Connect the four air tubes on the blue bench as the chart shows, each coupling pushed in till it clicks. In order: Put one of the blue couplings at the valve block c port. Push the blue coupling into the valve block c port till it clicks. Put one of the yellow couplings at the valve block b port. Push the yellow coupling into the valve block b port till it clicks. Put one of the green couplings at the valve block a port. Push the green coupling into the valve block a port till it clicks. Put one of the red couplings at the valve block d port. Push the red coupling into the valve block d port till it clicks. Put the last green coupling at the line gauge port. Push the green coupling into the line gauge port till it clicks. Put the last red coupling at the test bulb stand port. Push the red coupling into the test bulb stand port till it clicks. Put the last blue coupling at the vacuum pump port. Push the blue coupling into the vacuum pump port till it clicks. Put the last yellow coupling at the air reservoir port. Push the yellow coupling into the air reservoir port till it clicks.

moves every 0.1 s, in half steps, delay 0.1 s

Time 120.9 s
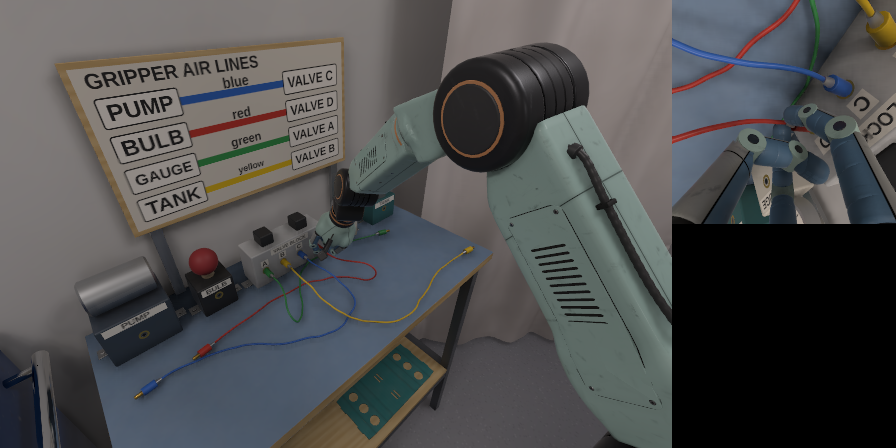C533 R487626417470589534441455567016t500528603i509503646m491502646e538518334

Ri487497493
Rt500500498
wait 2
R496498505
R489498511
R486498514
R485498515
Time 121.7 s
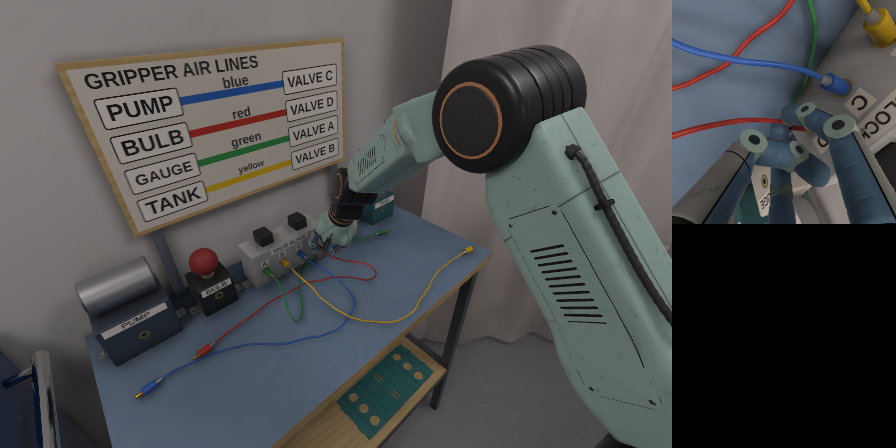C533 R486625418470589534441455567015t500528601i509500645m491499646e537519334

R484498517
R483498519
R483498521t500500502m513506496
R483500521t500499500i488509498m512509498
R483498521t500500499i487508497m513509497
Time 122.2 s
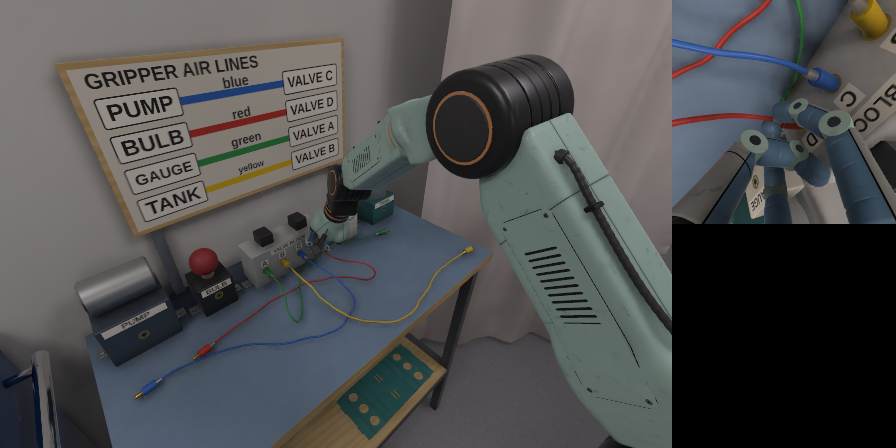C533 R484625420471590533441456567020t500528601i509491642m492490642e536521336

R484498517m514508497
R484498517m514510497
R486500518
R487502516
R487502516
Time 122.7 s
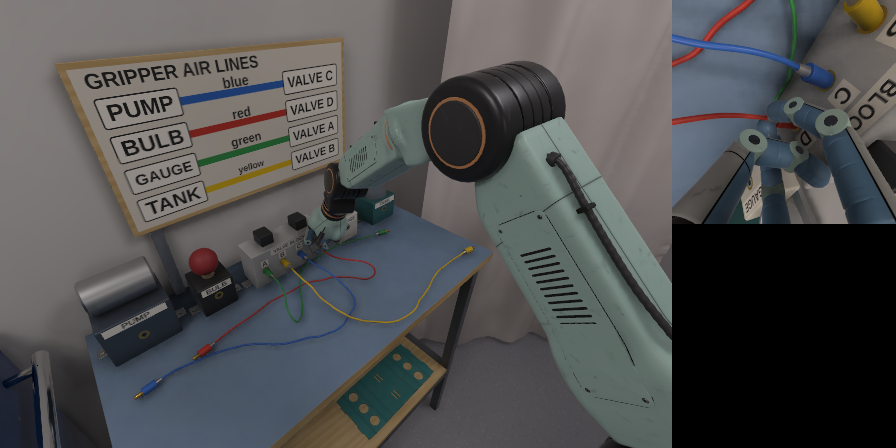C533 R482625422471590533441456567024t500528600i509487640m491487641e535522337

R486502514
R486502512
R494502504
R504500495
R511502489
R512502486
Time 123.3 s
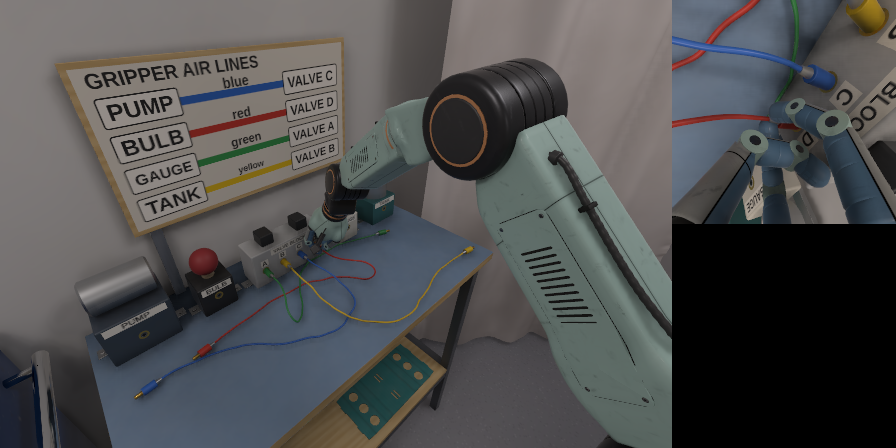C533 R483625421471589534441455567020t500528600i508491642m491490643e536521336

R508500490
Rt500500501
R501500498i487499493m514499493
Rt500500502
hold
hold
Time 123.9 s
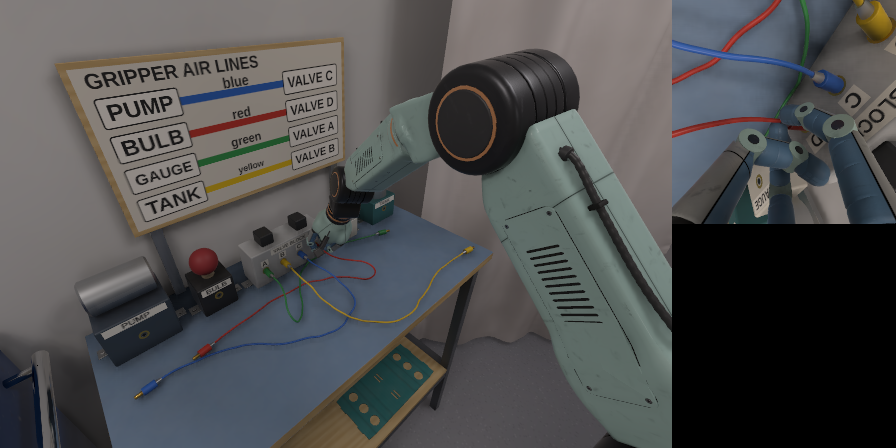C533 R485625419470589534441455567015t500528602i508499645m491499646e537519335

Ri508505499m492505499
Rt500500499m492505500
Rt500500498i508505499m492505499
R500500500i509506500m492506499
Ri509508502m492508501
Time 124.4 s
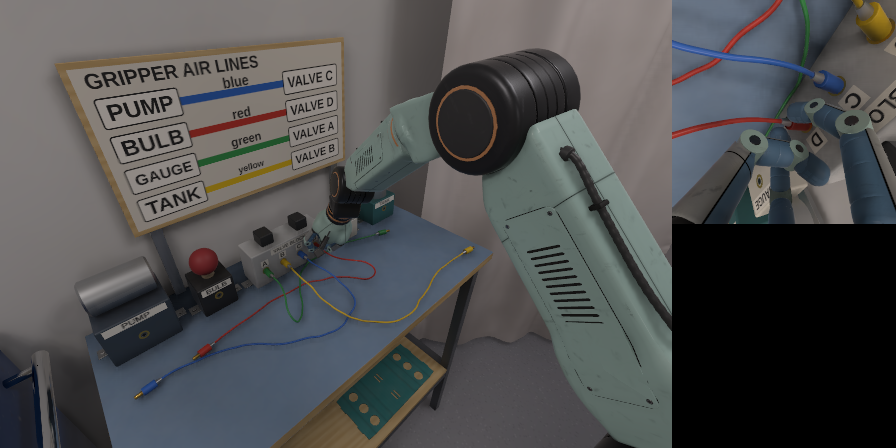C533 R485625419470589534441455567025t500528601i515504643m484504645e537519335

Ri506507503m495507502
Rt500500501i502505502m498505502
Ri500502501
Rt500500502i499501501
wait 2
R509482499
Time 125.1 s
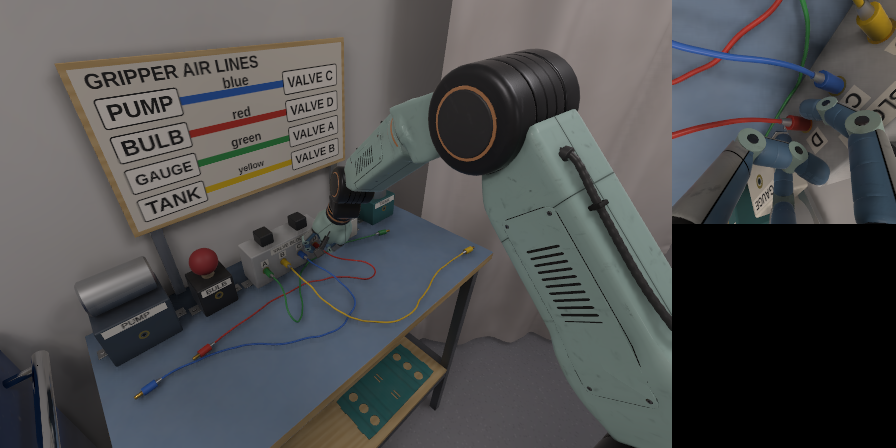C533 R485625419470589534441455567036t500528602i522512647m478512646e537519335

R522462500
R543448511500502500500
R561446530498506499500
R575456549496514498500
R580470562496520498500
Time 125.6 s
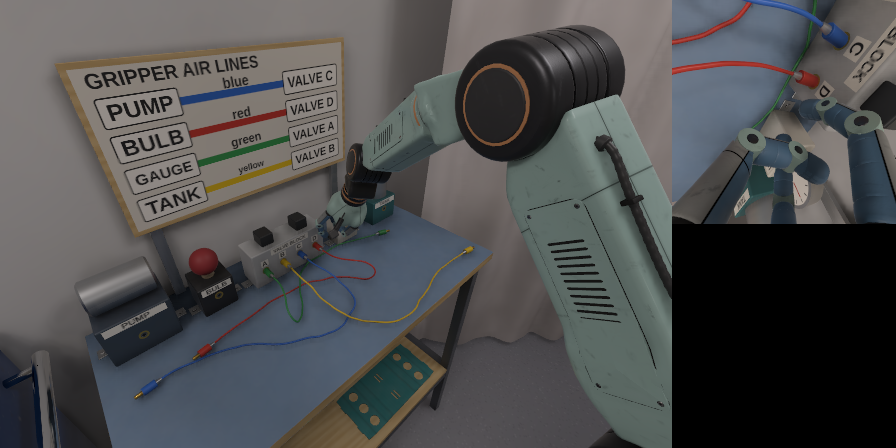C533 R496614423472589535443455569036t500528603i521512647m478512646e542515332

R584484570495522496500
R583498571495524496500
R582512573496524498500
R577522571496522498500
R563534561497516497500
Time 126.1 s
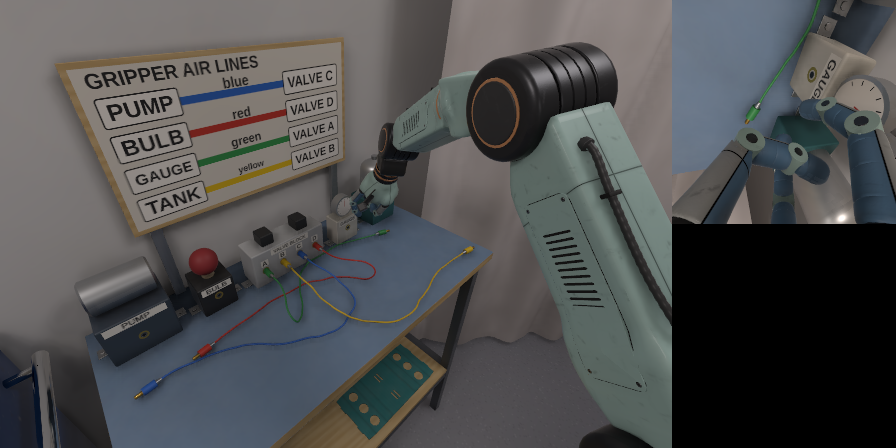C533 R518613442480591535458460581036t500528603i521512647m478512646e548519341

R544540544499508497500
R528540527
R514534512
R505522504
hold
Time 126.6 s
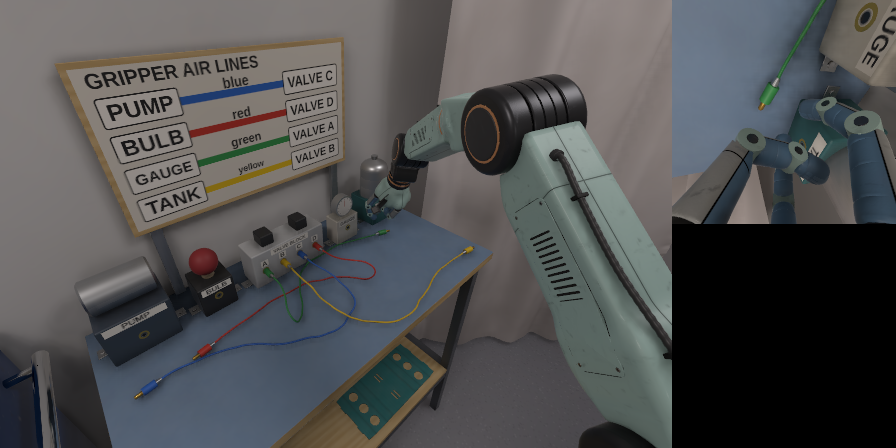C533 R528622451484592535462461584036t500528603i521512647m478512646e551528351

hold
R500500500
R500502500
R501516503500504500500
R502530505500506500500
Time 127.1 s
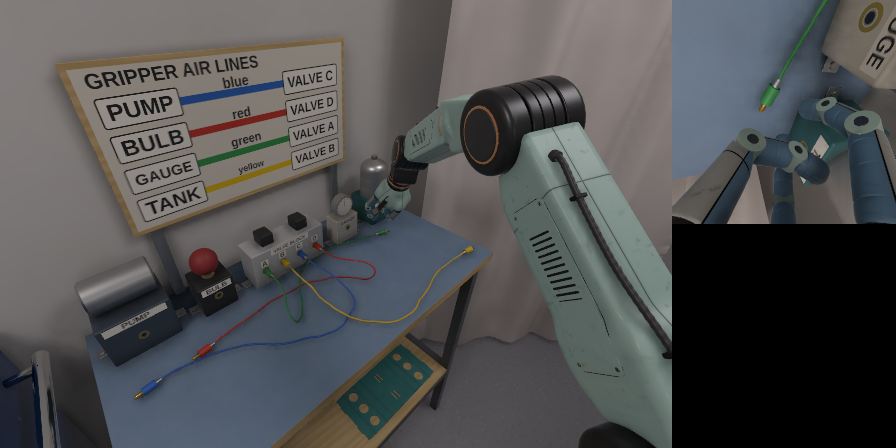C533 R528623451484592536463461584036t500528603i521512647m478512646e551528351

R500536504
R499534502503504499500
R500530500
R500526500
R500520500
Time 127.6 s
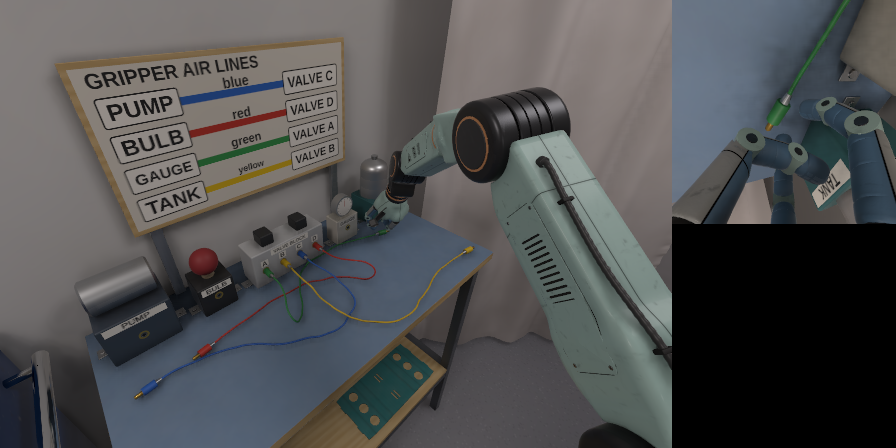C533 R528632451486592537466460585036t500528603i521512647m478512646e550532354

R501514498
R508506490
R517502481
R524500473
R528500468
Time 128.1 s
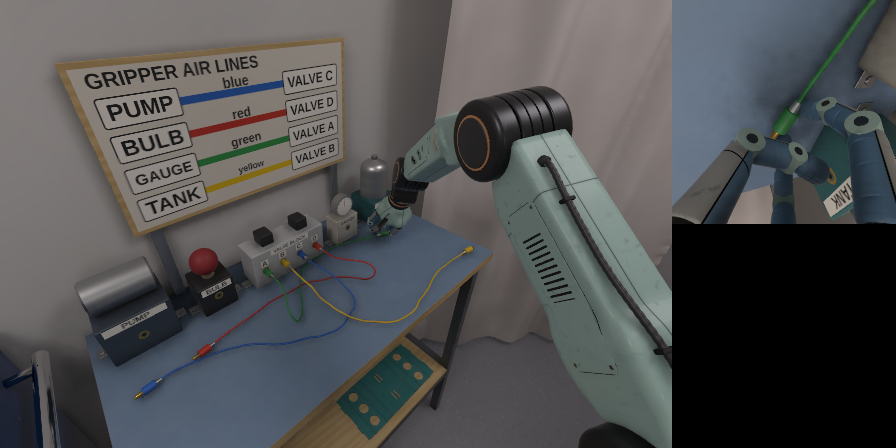C533 R530635449485592537466460585036t500528603i521512647m478512646e550531353

R532500466
R529500467
R530500465
R531500467
R528500470
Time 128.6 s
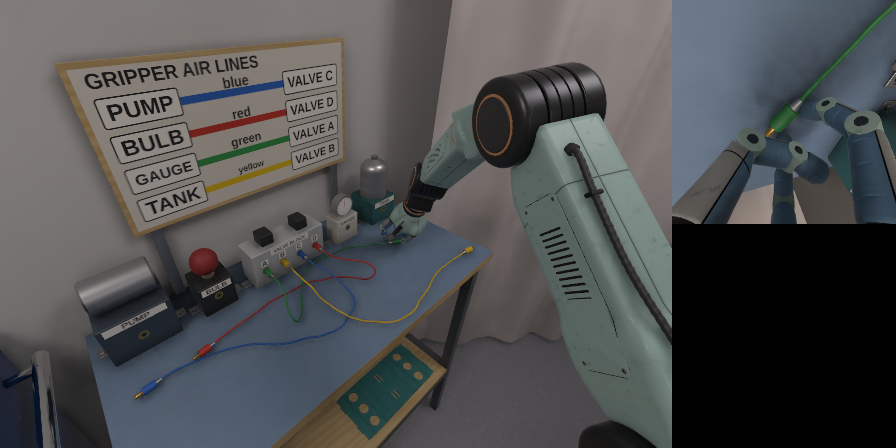C533 R538635439485592537466460585036t500528603i521512647m478512646e553525348

R524500473
R517500479
R512496486
R502478496
R492460503498504499500
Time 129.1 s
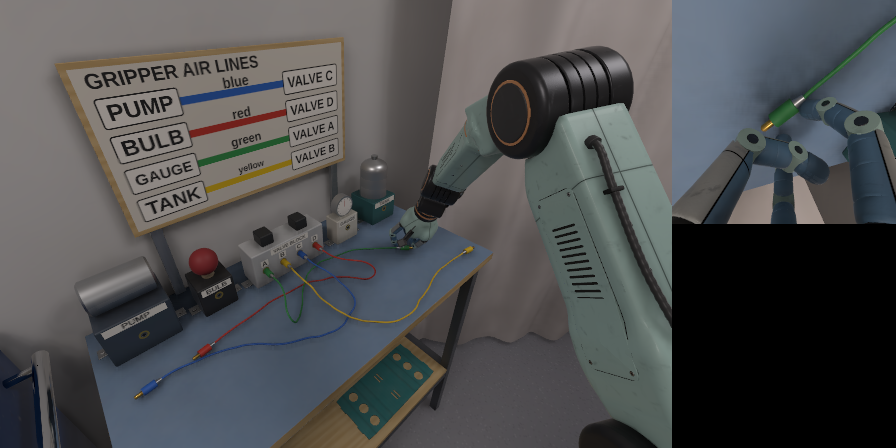C533 R543634434486592537466460585036t500528603i521512647m478512646e555520345

R490466502498516499500
R493482501500528500500
R495490502500534500500
R495494502500536500500
R497496501500536500500
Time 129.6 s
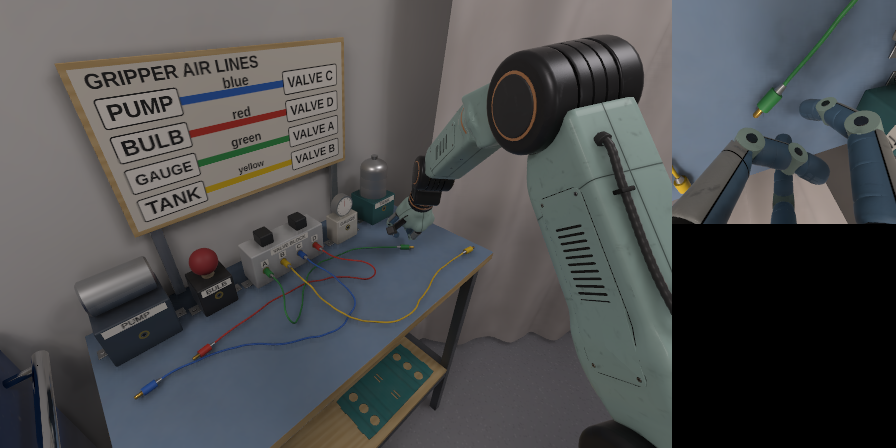C533 R542627435493592539485461591036t500528603i521512647m478512646e554518341

R497496501500538500500
R497496501500538500500
R497498501500538500500
R496498500501536498500
R496496500501538498500
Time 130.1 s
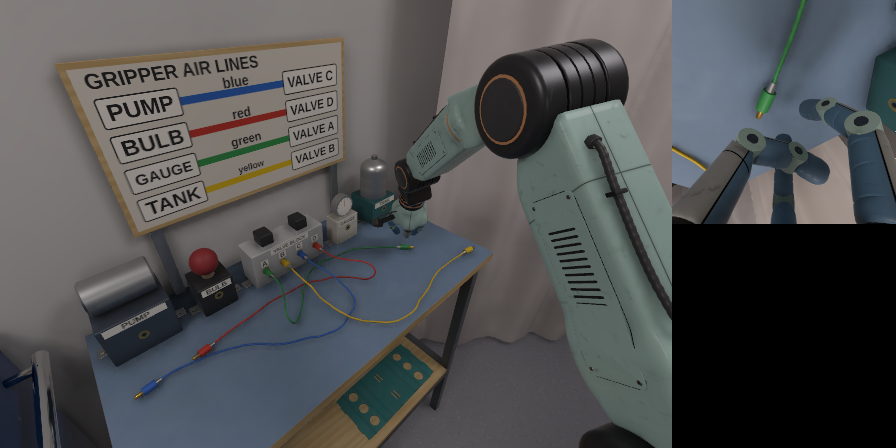C533 R541626435507592539516461590036t500528603i521512647m478512646e550518341

R496496500500538500500
R497496501500536500500
R497496501500536500500
R496496500500536500500
R496496500500536500500
